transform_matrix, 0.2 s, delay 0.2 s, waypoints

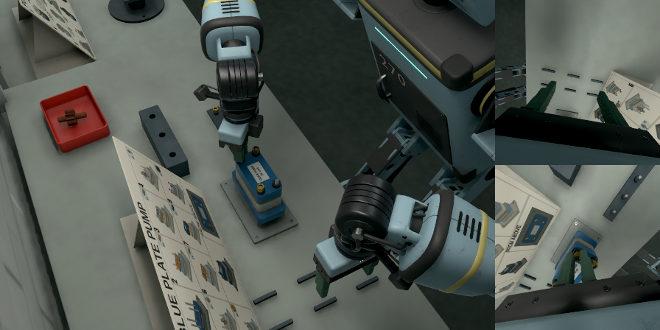R 496 -31 147, -1 0 -100, -70 -72 0, 12. L 473 324 198, 0 0 -100, 100 1 0, 78. Base. Camera 775 597 992, -26 -55 -79, -90 44 -1
right matrix: 0.717 -0.697 -0.006 0.496 -0.697 -0.717 0.004 -0.031 -0.007 0.001 -1.000 0.147; gripper: 0.012
left matrix: -0.011 1.000 -0.002 0.473 1.000 0.011 0.003 0.324 0.003 -0.002 -1.000 0.198; gripper: 0.078
base: 0.000 0.000 0.000

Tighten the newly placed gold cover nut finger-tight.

right matrix: 0.235 -0.972 0.002 0.497 -0.972 -0.235 0.001 -0.030 -0.001 -0.002 -1.000 0.149; gripper: 0.025
left matrix: -0.024 1.000 -0.001 0.473 1.000 0.024 0.006 0.324 0.006 -0.001 -1.000 0.198
